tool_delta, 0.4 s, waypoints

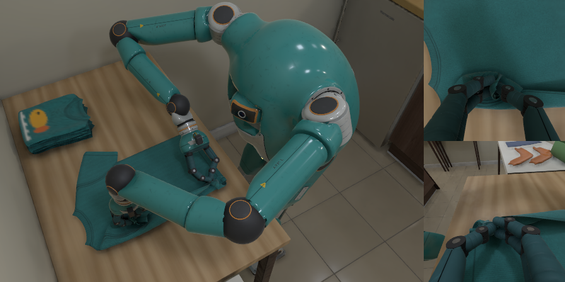R -8 949 657, 40 60 -70, -87 0 -49, 0, tips 0 -5 142, 12 5 144, -12 6 144. L -228 961 530, -8 99 13, 91 2 41, 0, tips 0 7 143, 12 -7 145, -12 -8 145. Base. Camera 1793, 0 76 64, 100 0 0

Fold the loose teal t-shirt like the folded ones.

R495500498500506500501t500518489i500486493m500485493 L512498485502478506500t500491496i500506497m500509496 B500500500
